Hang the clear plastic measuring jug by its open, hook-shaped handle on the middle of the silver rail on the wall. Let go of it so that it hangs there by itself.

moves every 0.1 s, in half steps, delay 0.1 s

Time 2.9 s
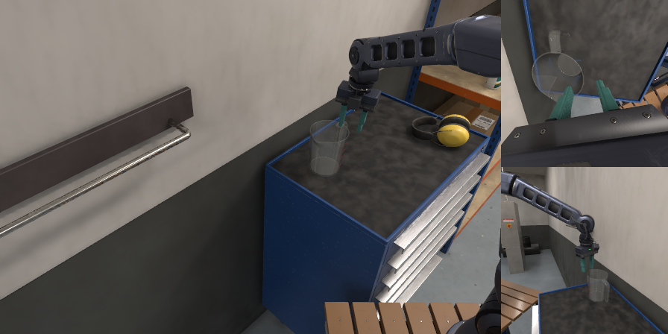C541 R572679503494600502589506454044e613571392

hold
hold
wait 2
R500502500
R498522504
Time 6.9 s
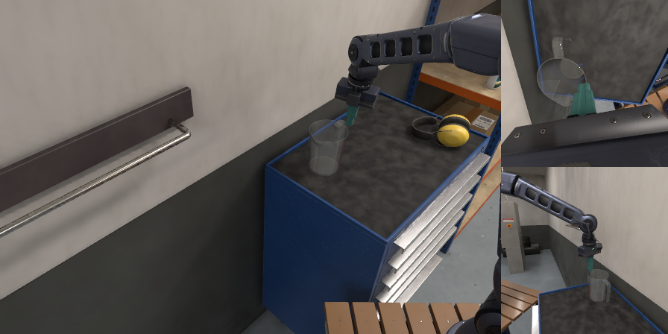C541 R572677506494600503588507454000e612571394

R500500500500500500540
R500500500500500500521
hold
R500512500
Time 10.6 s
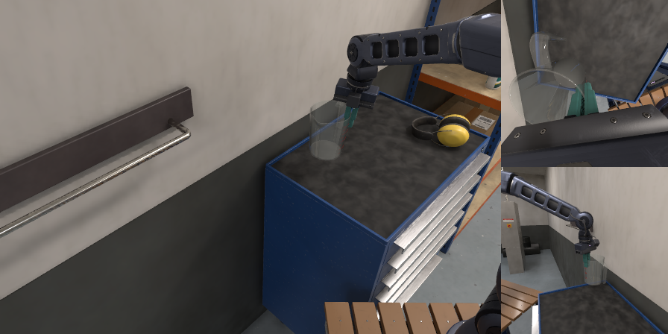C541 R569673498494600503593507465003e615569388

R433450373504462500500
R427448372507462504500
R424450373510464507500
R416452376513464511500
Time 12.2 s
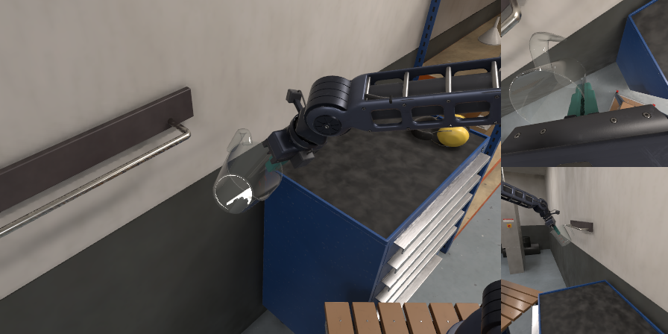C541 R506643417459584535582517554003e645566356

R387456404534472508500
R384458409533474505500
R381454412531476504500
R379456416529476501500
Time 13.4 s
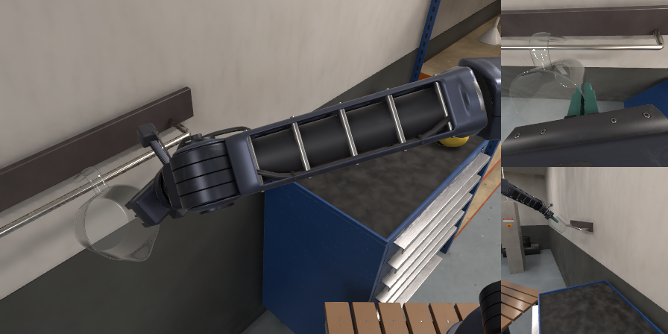C541 R449625377443566549556488582003e605569365

hold
hold
R486514515
R471530532498500499500
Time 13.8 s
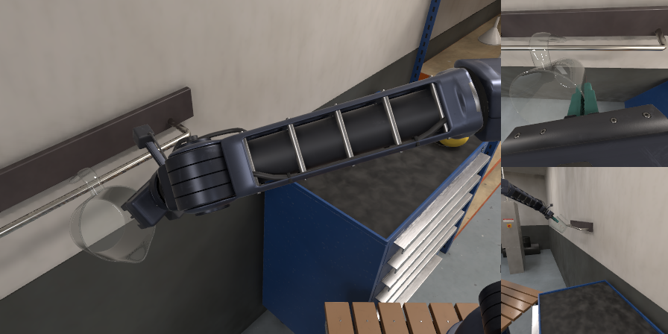C541 R449625377442566549556488582003e605569365

R456548548
R452556552
R450562551
R449566553
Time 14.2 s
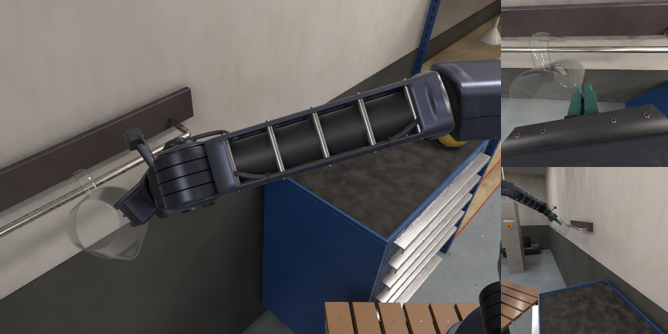C541 R442632384443566548556489582003e598571368

R453562550
R455560549
R464552542
R469546536
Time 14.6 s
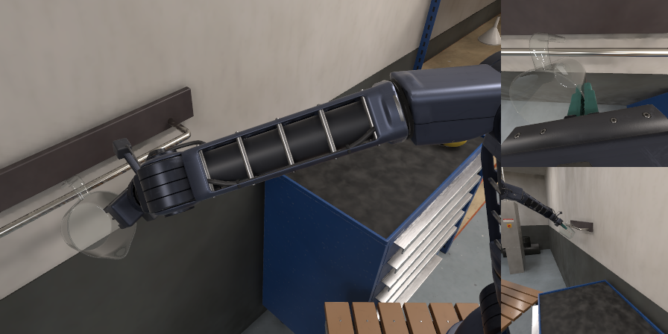C541 R434643393443566548556488582003e588574372

R476540526
R481534520
R488522512
hold
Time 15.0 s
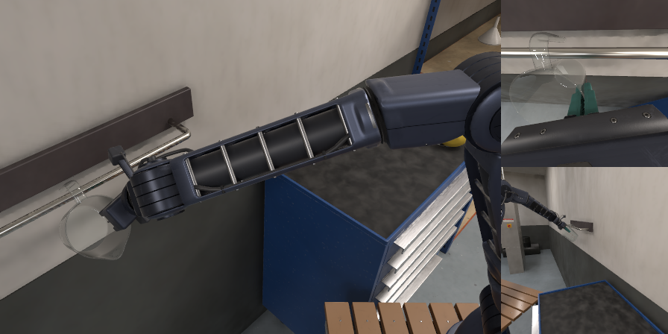C541 R429651398443566548556488582003e582577374

hold
hold
R501498498500500500540
R500500500500500500540
R500500500500500500540
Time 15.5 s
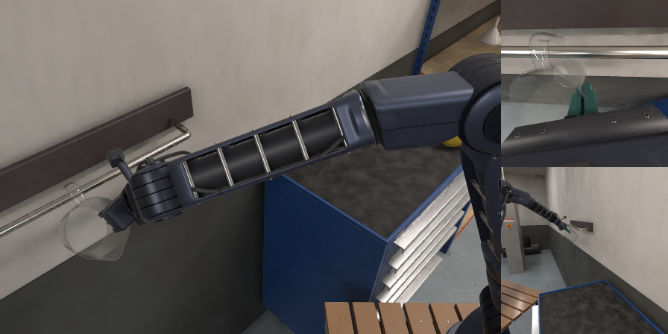C541 R428652399443566548556488582003e581577375

R500500500499500502540
R500498500499500502533
hold
R504496497
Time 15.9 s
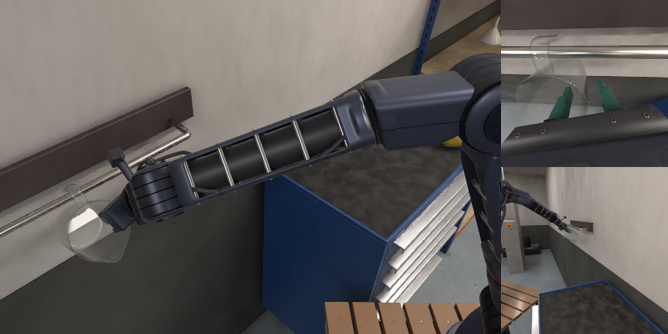C541 R428652399443566548556489582046e581577375

R516482486
R529464472500500500540
R545444458500500500540
R556436450501500498540
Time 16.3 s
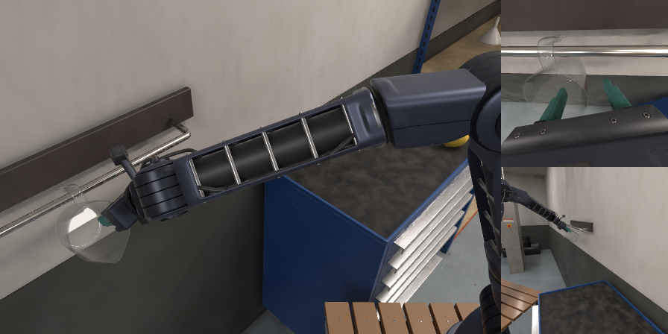C541 R431648396442566548556489582078e584576374

R564428447501500498523
R562428448
R553438455500502500500
R543452463
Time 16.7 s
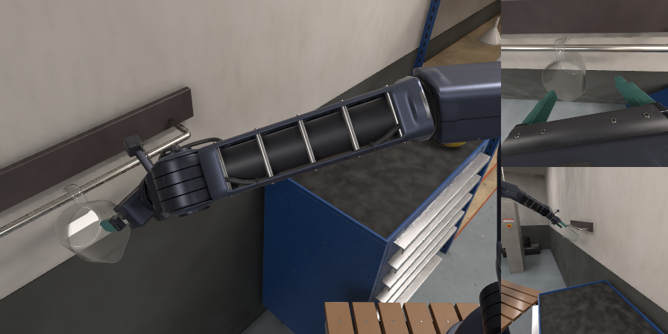C541 R442636387443566548556489582110e596571369

R527472478
hold
hold
R500500500
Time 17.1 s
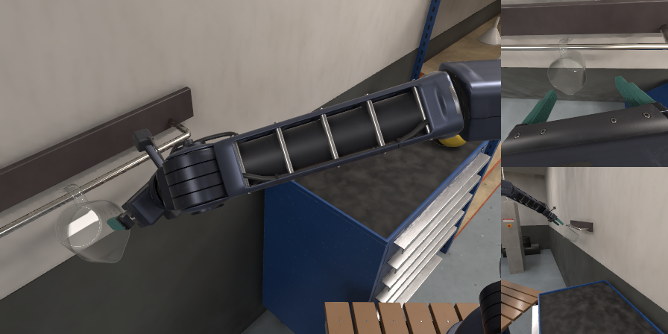C541 R446631383443566549557489582110e602570367

R500498500
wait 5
R500498500
hold
hold
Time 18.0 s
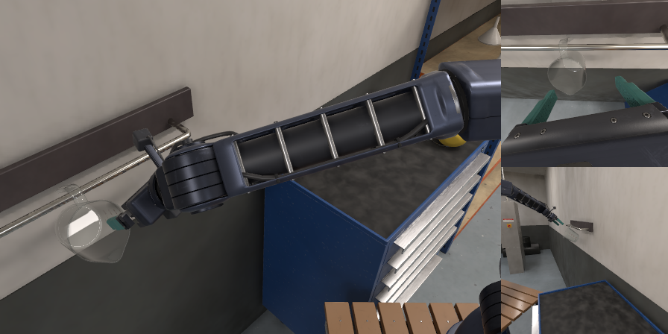C541 R446631383443566549557489582110e602570367

hold
hold
hold
hold
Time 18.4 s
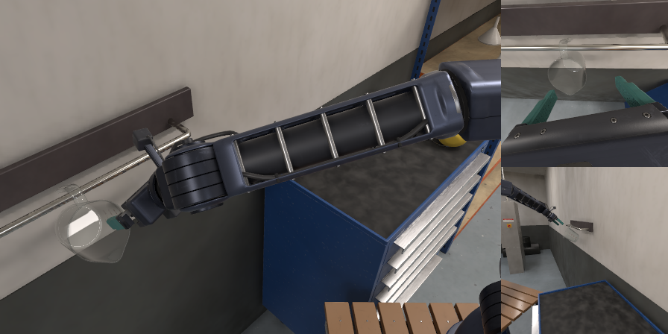C541 R446631383443566549557489582110e602570367

hold
hold
hold
hold
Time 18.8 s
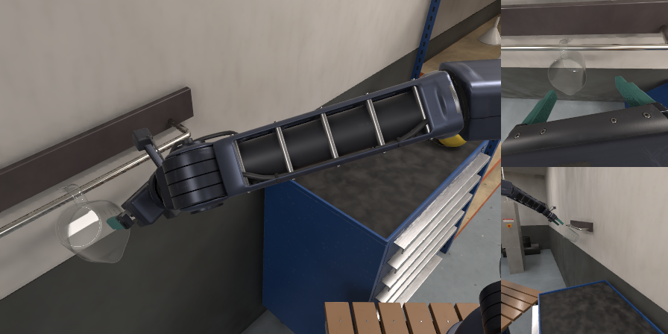C541 R446631383443566549557489582110e602570367

done
